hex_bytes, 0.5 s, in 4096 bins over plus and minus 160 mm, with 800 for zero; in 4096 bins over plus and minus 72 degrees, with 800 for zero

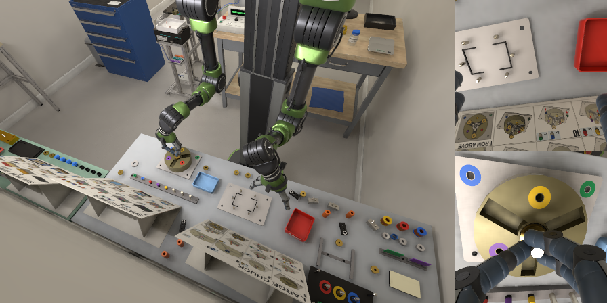R -303 872 623, 12 99 -11, 98 -14 -17, 0, tips 0 -8 144, 12 2 145, -12 12 146. L 125 763 335, 0 100 0, 79 0 -62, 126, tips 0 75 145, 12 -74 147, -12 -74 147. Base. Camera 1808, -4 81 58, 100 4 0

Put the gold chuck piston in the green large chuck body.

8107EE879800800800FFF800800800800800800800800800800800800800800800000800800800800800800800800800800800800
